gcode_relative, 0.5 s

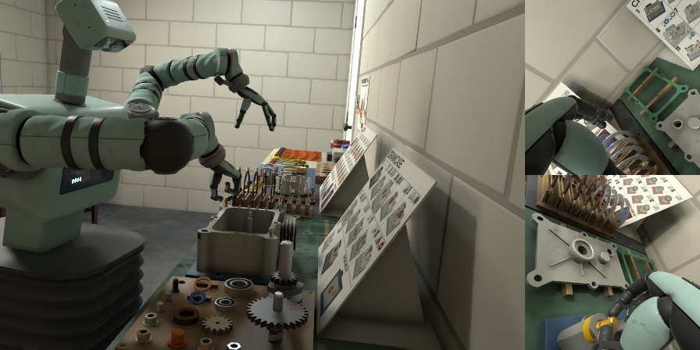R 367 172 964, -1 -1 -100, 62 79 -1, 6, tips 15 25 90, 15 49 92, 6 37 53. L 353 423 1132, 0 0 -100, -99 -16 0, 81, tips 13 10 103, 18 -89 104, 3 -90 105. Camera 741 -872 1241, -26 95 -18, 96 28 6

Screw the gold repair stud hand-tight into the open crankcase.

T1 G91 G1 X-0.9 Y3.0 Z-0.1 A0.2 B-0.1 C60.9 S8.6
T1 M100 (thumb) 0.0 2.9 1.0
T1 M100 (middle) 0.0 -0.8 7.7
T2 G91 G1 X0.2 Y-0.3 Z0.0
